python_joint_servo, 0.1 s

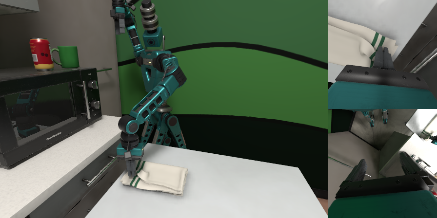R joints 161 1 -109 67 -19 107 -116, 281 34 1362, 0 0 -100, 0 100 0, 94. L joints 76 69 -111 58 -75 59 44, 412 585 787, 0 0 -100, 85 -53 0, 4. Torso joints 214. Camera 573 1191 1259, -43 -85 -31, -89 45 0
right.servo_j([2.812, 0.015, -1.907, 1.163, -0.330, 1.864, -2.024])
right.gripper.move(0.094)
left.servo_j([1.320, 1.201, -1.930, 1.007, -1.312, 1.028, 0.764])
left.gripper.move(0.004)
torso.move(0.214)

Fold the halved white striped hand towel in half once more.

left.servo_j([1.313, 1.223, -1.939, 1.069, -1.333, 1.001, 0.806])
left.gripper.move(0.005)
